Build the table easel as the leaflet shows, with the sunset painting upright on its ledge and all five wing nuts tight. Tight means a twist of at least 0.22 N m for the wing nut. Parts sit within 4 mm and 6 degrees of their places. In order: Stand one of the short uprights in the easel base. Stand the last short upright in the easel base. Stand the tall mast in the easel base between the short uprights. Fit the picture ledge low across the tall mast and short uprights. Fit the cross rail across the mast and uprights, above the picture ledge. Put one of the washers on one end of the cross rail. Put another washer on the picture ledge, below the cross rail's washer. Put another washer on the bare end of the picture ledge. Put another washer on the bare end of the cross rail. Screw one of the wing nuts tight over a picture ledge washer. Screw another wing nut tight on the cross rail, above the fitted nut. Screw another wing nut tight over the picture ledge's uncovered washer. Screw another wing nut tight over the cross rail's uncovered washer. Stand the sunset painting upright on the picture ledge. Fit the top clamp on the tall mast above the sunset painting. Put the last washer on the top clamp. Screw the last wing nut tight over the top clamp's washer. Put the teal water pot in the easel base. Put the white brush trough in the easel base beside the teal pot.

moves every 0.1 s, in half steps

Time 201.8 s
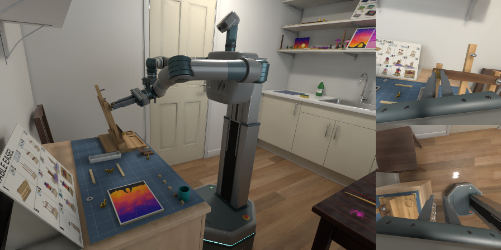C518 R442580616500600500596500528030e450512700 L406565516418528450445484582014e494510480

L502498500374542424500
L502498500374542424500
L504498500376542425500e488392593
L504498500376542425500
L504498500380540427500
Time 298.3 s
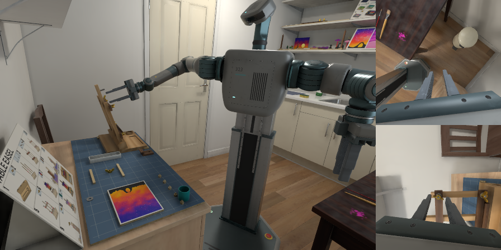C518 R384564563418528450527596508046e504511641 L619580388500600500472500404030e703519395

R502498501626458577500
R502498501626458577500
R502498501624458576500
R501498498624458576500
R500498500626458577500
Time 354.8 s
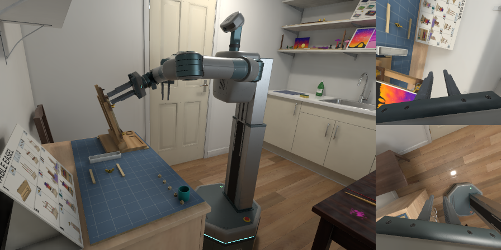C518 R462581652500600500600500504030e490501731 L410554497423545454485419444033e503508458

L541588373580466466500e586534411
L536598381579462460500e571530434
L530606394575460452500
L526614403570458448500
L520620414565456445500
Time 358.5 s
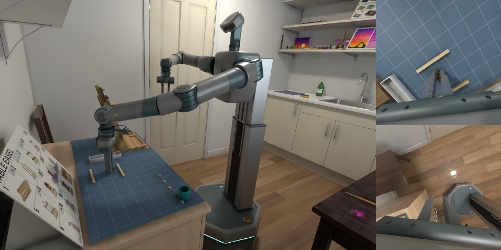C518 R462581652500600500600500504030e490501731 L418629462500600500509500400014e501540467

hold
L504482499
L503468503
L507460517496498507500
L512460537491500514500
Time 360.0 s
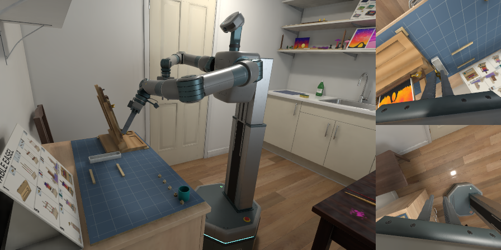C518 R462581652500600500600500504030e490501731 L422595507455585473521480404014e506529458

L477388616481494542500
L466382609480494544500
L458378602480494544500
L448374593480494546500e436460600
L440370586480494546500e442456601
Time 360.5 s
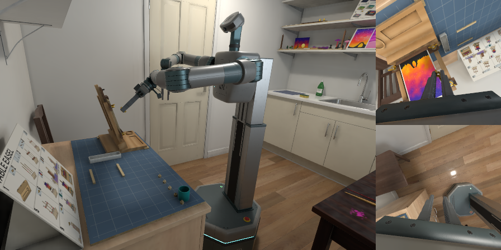C518 R462581652500600500600500504030e490501731 L414571529434563460532475409014e492523475

L431368575481496549500e449448597
L424370562481496549500e457452593
L425382546481498547500e468458576
L432404529483498541500e475466561
L448436511487500529500e484480537
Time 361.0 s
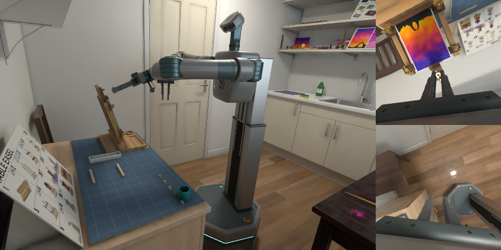C518 R462581652500600500600500504030e490500731 L399548540420534451542475413014e484513493

L465466500492500519500
L483484495495502509500
hold
hold
hold
L500498494
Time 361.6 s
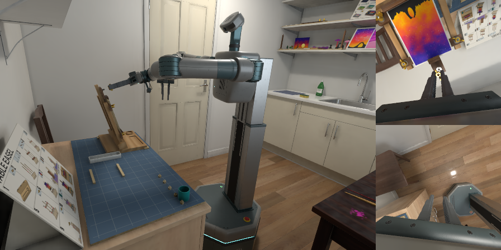C518 R462580652500600500600500504030e490501731 L395545539417528451543475413014e483512495

L495498488502502501500
L489500482
L483502480
L484504485
L486504490
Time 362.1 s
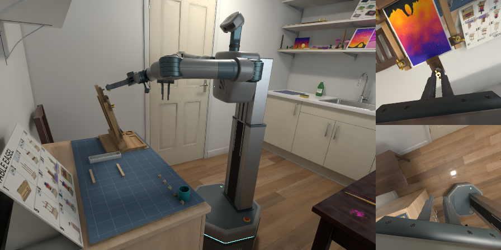C518 R462580652500600500600500504030e490501731 L392546537417528452542475413014e484512493

hold
L499500496
L503498497499500502500
hold
hold
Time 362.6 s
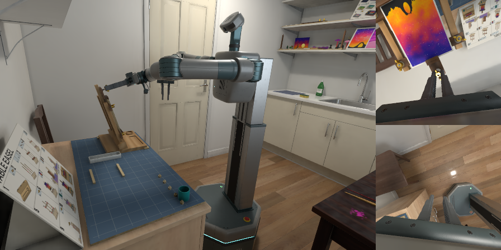C518 R462581652500600500600500504030e490501731 L391546536417528452542475413014e484513493

hold
L501498498
L499500496
L494502494
L490502491
L490502491
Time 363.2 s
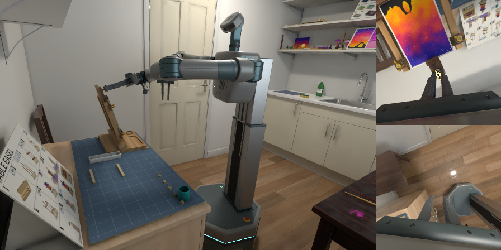C518 R462581652500600500600500504030e490501731 L390547535417527452543475413014e484513493

L492502491
hold
hold
hold
hold
hold
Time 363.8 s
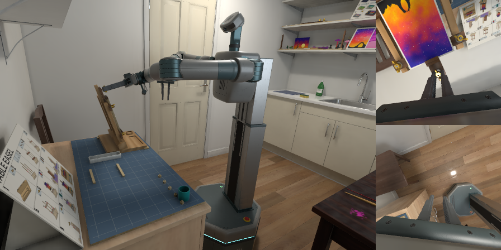C518 R462581652500600500600500504030e490501731 L389547535417527452543475413014e484514493

Re498502499 L501498498460514475500e496460511
L502498499419528452500
L502498499383540431500e494400534
L504498499372544425500
L504498499370544425500e499394550
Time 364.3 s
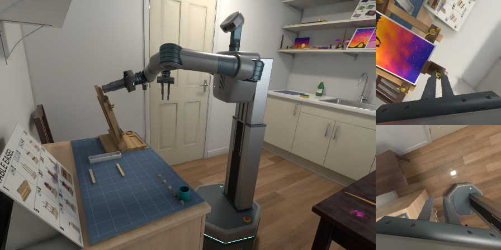C518 R462581652500600500600500504030e490501731 L389547535417528452506419442014e483500496

L505498497370544425500
L505498497370544426500e505402566
L503498497370544426500
L503498497370544426500
L503498497368544426500e510426583
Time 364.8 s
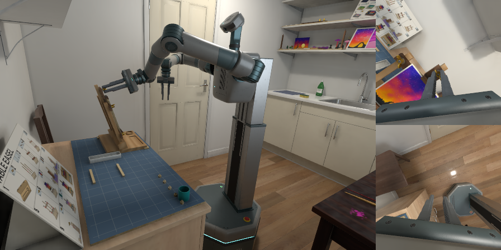C518 R462581652500600500600500504030e490501731 L389547535417529452453418533014e485480508

L503496497368542426500
L503496497368542426500
L502496499370542426500e515446595
L502496499370544426500
L503496497372544427500e514466577
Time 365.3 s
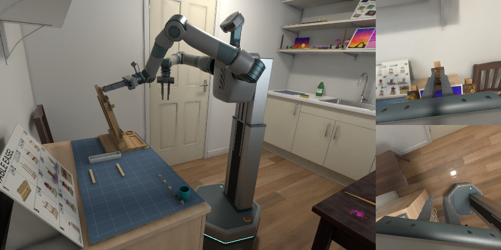C518 R462581652500600500600500504030e490501731 L389548535417529452452508587014e488467526

L503496497374542428500e508484549
L503496497374542428500e504496522
L501496496376542428500e500504508
L501496496376542428500e498506501
L502496499377542431500e498506499
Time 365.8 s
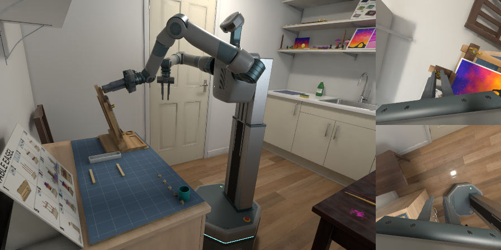C518 R462580652500600500600500504030e490501731 L389547535417529451502588548014e489464532

L502496499404532445500e496506499
L502496499441520467500
hold
hold
hold
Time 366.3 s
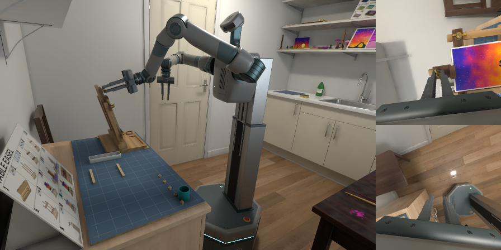C518 R462581652500600500600500504030e490501731 L389547535417528451524596515014e489464532

hold
L502496499500500500526
hold
L502498499
hold
L504500499510498507500e492518472
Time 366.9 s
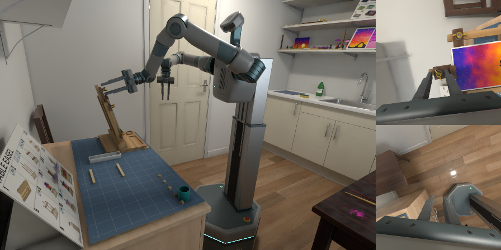C518 R462581652500600500600500504030e490501731 L389547535417528451524596515040e489464532

L511498505548486527500e478556403
L519494506587472550500e470590359
L525490506615462567500e472602360
L526486504624456574500e480594394
L523488507627456577500e486586423
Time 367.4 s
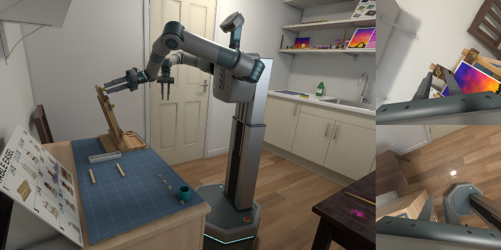C518 R462580651500600500600500504030e490501731 L392546536417529452483569571040e485477510

L518490510627456577500e488590436
L511494505629456577500e489600442
L504496499629456577500e491606447
L504498495629456577500
L503498497627456577500
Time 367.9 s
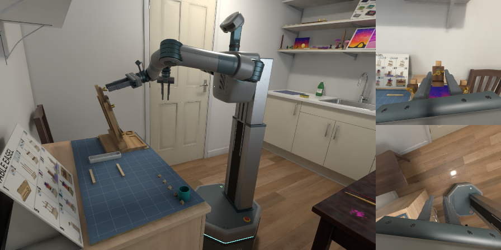C518 R462581652500600500600500504030e490501731 L394546537417529452445472579040e483496498

L503498497627456577500
L502498499627456577500e502614480
L502498499627456577500
L502498499627456577500
L502498499627456577500
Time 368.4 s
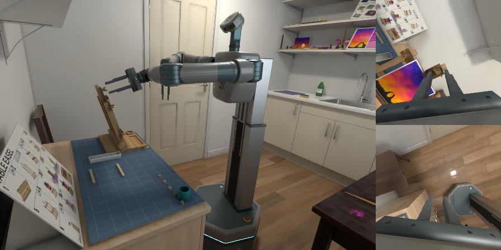C518 R462581652500600500600500504030e490501731 L394546537417529452466406502040e484519492

L503498497627456577500e514618510
L502498499627456577500
L504498499627456577500
L504500499627456577500e523616534
L504498499627456577500
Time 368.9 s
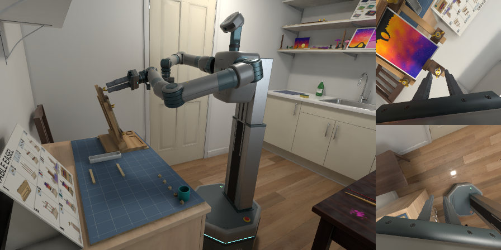C518 R462581652500600500600500504030e490501731 L394546537417529451524441423040e488543496

L502498501627458577500e526606550
L502498499627458577500
L502498499627456577500e532598566
L501498498627456577500
L495500494627456577500e532582581
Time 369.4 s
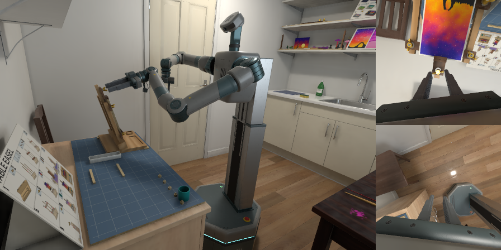C518 R462580652500600500600500504030e490501731 L393546537417529452556540427040e493564508

L488504490626458574500
L483506486618460572500e526556571
L479506485610462565500e522542565
L485504489579472549500e513524546
L492502493546484529500
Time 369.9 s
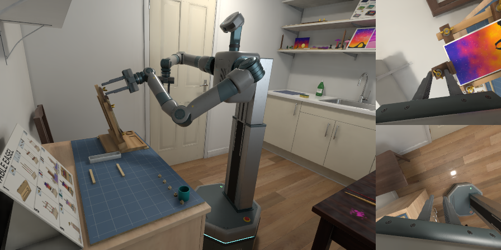C518 R462581652500600500600500504030e490501731 L389547535417529452536593494040e499576522

hold
L503498497505498504500
hold
hold
L502496499500500500460
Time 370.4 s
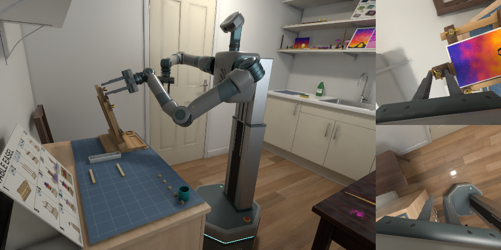C518 R462581652500600500600500504030e490501731 L389547535417528452533594499040e500576523

hold
hold
hold
L504498499485506493500
L504496499448518471500e485474460
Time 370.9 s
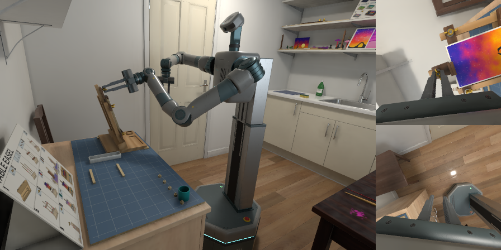C518 R462581652500600500600500504030e490501731 L389547535417528452535594495014e499576523

L502496499409530449500
L502498499383538432500e466434419
L501498496374542426500
L503500497372544425500e466416419
L503500497372544425500
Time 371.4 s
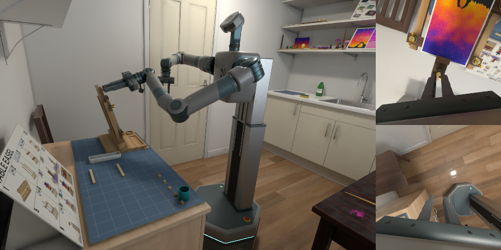C518 R462581652500600500600500504030e490501731 L389547535417528452556535425014e494564508

L503500497372544425500e469404432
L503502497372544425500
L501502496370542425500e472394449
L503502497370542425500
L503500497370542425500
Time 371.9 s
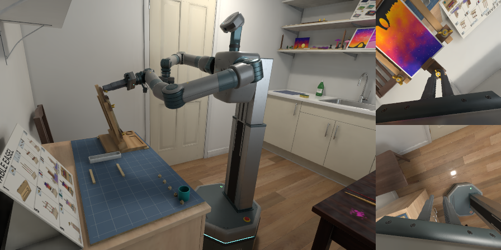C518 R462581652500600500600500504030e490501731 L389547535417527451522436426014e488544496

L503500497373542423500e480390477
L502500499373542423500
L503498497372544425500e483384493
L503498497372544425500
L503496497372544425500
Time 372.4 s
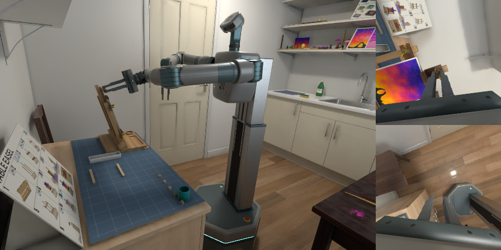C518 R462581652500600500600500504030e490501731 L389547535417528452464407508014e484521492

L502496499372544425500e489388522
L502494499372544427500
L502494499372544427500
L502494499372544427500e500392542
L502492499370544426500
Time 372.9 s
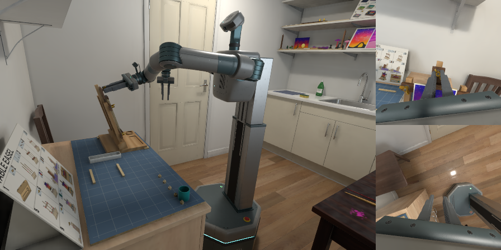C518 R462581652500600500600500504030e490500731 L389548535417529452445479581014e483499497

L503492497370544426500
L503492497370544426500
L503492497372544427500
L503494497372544427500
L502494499372544427500e511426581
